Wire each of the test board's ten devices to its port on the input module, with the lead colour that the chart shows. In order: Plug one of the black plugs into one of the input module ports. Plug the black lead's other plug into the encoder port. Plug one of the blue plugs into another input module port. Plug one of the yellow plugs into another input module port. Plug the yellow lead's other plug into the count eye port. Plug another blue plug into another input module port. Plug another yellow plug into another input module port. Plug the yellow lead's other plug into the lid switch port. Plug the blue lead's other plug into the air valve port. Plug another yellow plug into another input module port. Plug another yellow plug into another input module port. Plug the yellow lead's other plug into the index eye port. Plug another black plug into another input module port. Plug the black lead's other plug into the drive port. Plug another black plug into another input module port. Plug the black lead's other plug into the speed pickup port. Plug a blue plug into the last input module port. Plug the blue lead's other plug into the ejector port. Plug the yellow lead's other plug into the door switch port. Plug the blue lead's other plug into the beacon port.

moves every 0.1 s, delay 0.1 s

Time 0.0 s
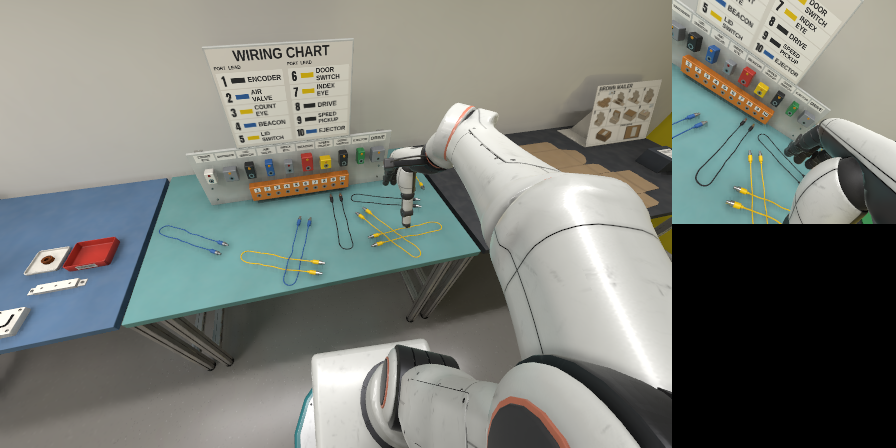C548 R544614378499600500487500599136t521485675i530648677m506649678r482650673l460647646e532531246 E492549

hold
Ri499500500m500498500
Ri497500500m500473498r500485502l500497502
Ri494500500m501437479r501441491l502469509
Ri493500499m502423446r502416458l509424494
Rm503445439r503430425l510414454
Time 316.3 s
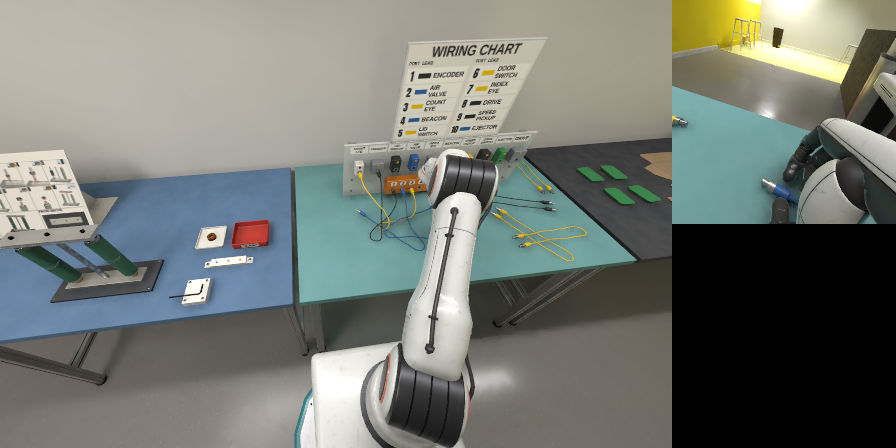C548 R618683392538592504510500400013t524542655i525591657m509563599r486556588l468557579e559570339 E492549

Rm500500503r500501505l501500502
Ri500499500m500500503l501500502
Rr500500502l501500502
hold
Rm500500501l500499502
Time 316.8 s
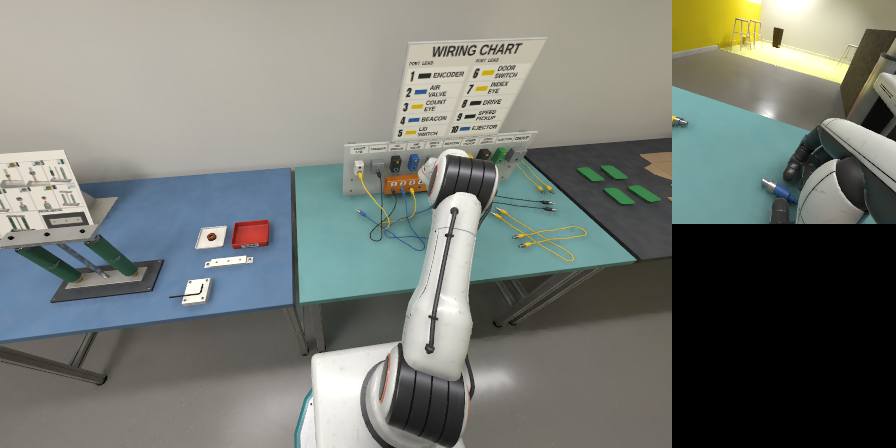C548 R618683392538592504510500400013t524542655i525591657m509562605r486557593l469557582e559570339 E492549

hold
Rl501499501
Rl501499501
R499498499
R500489500501499500500
R500481502501497500500
R498482508500492500500
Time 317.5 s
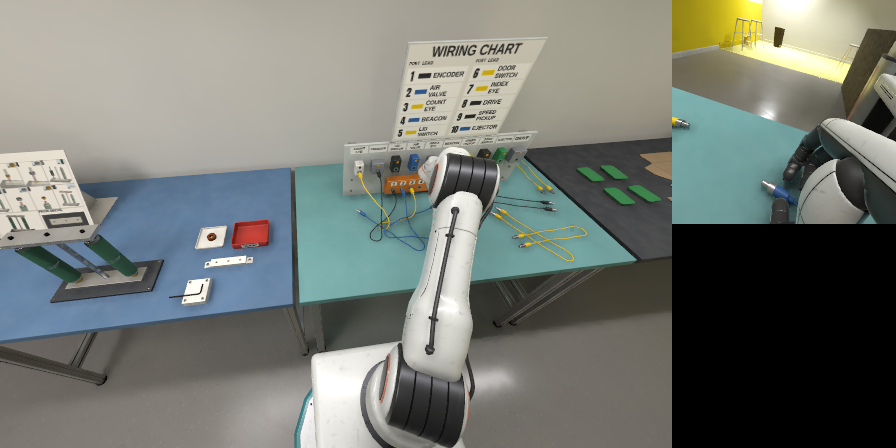C548 R618679393538592506512501401013t524542655i525591657m509562605r486557594l470555585e558567338 E492549

R496491515500487500500
R495495519500484499500
R495496519501484499500
R495495520501484499500
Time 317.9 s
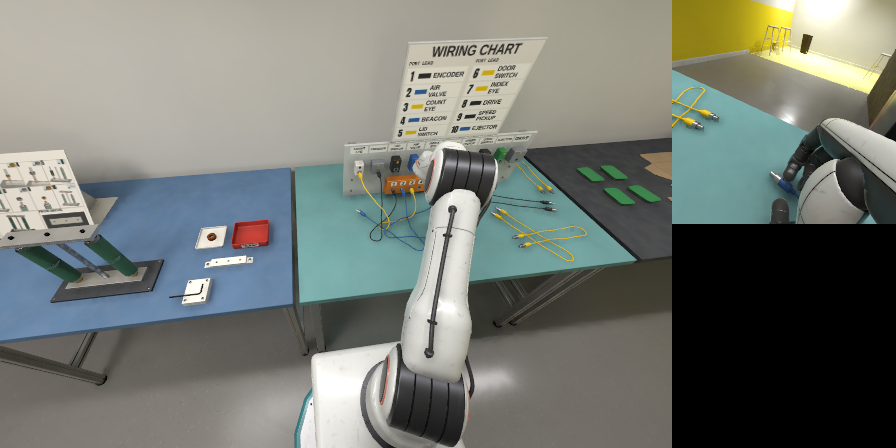C548 R616676401536592514533501406013t524542655i525591657m509562605r486557594l470555585e554564337 E492549

R497495520501484499500
R497496520501484499500
R497496519501484499500
R497495519501483499500
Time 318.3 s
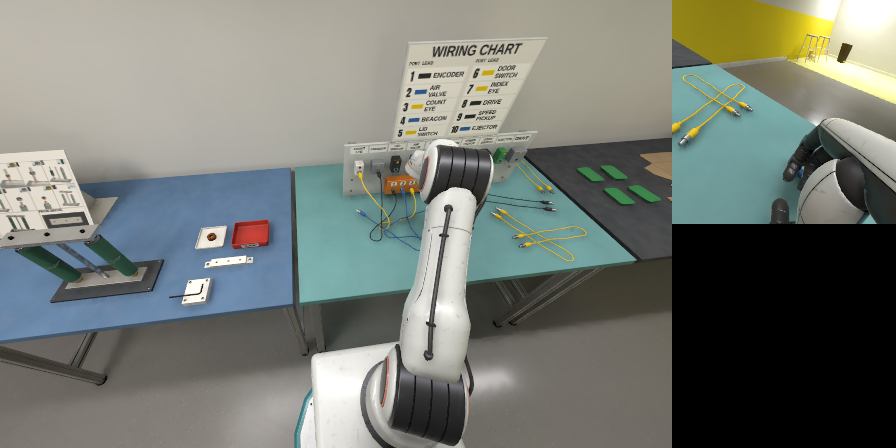C548 R615675410533592522553501415013t524542655i525591657m509562605r486557594l470555585e552563336 E492549

R496494520501484500500
R496495520501484500500
R496496521501484499500
R496498522501484499500
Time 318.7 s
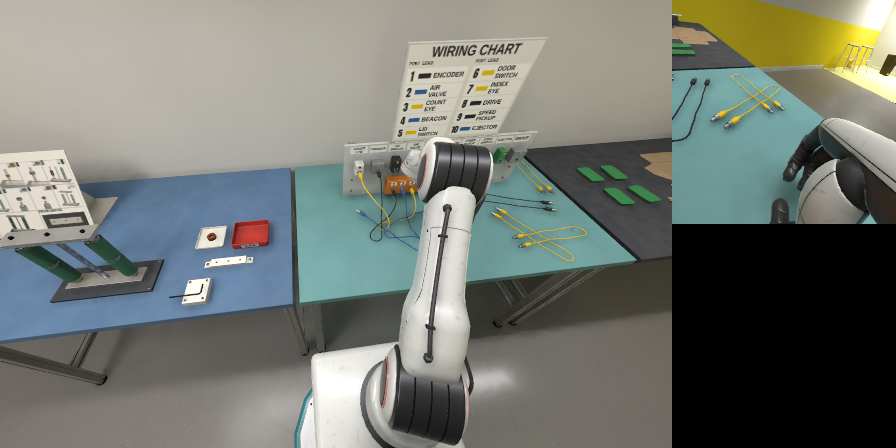C548 R613673421527591531574501433013t524542655i525591657m509562605r486557594l470555585e550560335 E492549

R495500524502484500500
R494502524502484500500
R492504524502483499500
R492505526502483499500
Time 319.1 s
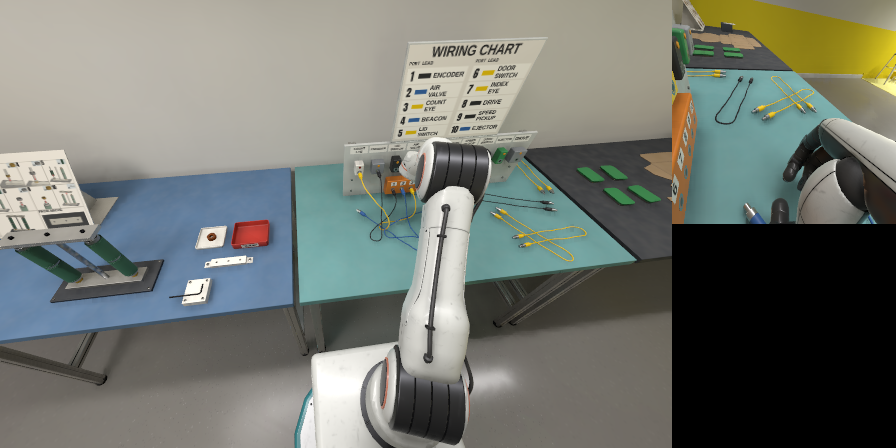C548 R610674433518591538589501454013t524542655i525591657m509562605r486557594l470555585e549560335 E492549

R493506525501485500500
R495510517501490500500
R497513507501495500500
R499508502
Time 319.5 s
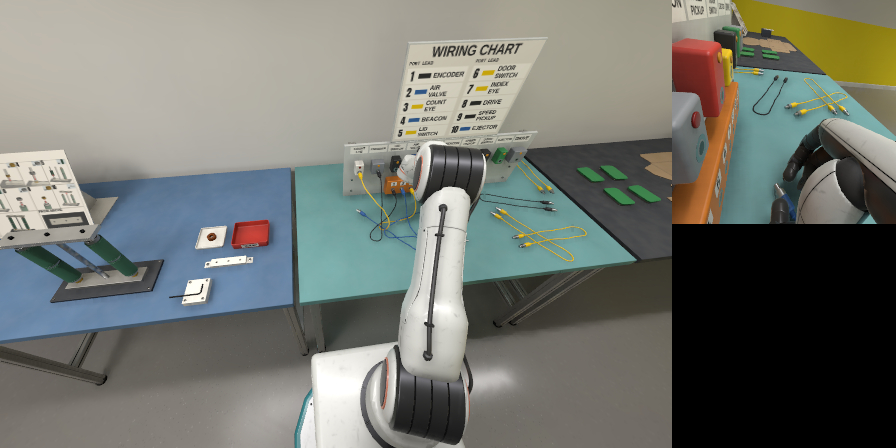C548 R607678441513591540595501468013t525542655i525591657m509562605r486557594l470555585e549563337 E492549

R500502499
R500500498501500500500
hold
R500499499
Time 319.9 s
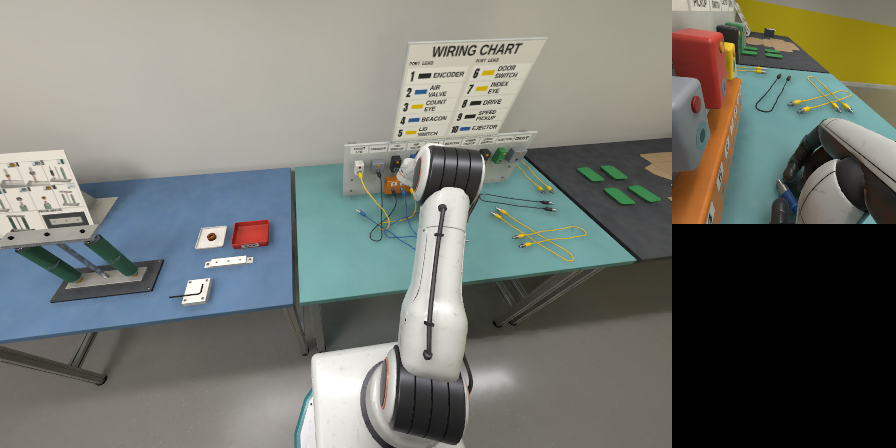C548 R607680441512590541595501469013t525542655i525591657m509562605r486557594l470555585e550563338 E492549

hold
R500500498
R501502496
R501503495
R501503494
R501502494499500499500
